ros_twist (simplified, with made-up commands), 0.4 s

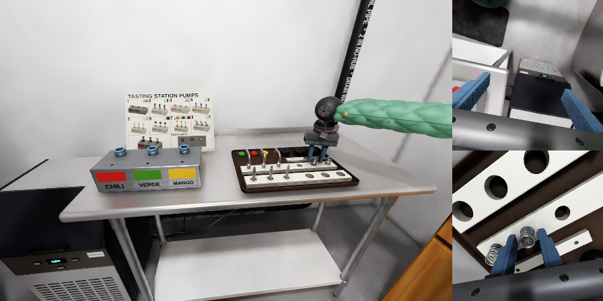R 738 -440 977, 0 0 -100, 31 95 0, 32. L 485 514 1201, 0 0 -100, 0 100 0, 110. Base. Head -6 27. Camera 149 -9 1344, 88 -9 -46, -10 -99 0

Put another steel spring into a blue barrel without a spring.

right_twist: {linear: {x: 0.000, y: -0.001, z: 0.004}, angular: {x: 0.00, y: 0.00, z: 0.00}}
right_gripper: {position: 0.000}
left_twist: {linear: {x: 0.000, y: 0.000, z: 0.000}, angular: {x: 0.00, y: 0.00, z: 0.00}}
left_gripper: {position: 0.110}
cmd_vel: {linear: {x: 0.000, y: 0.000}, angular: {z: 0.000}}
head: {pan: 0.00, tilt: 0.00}
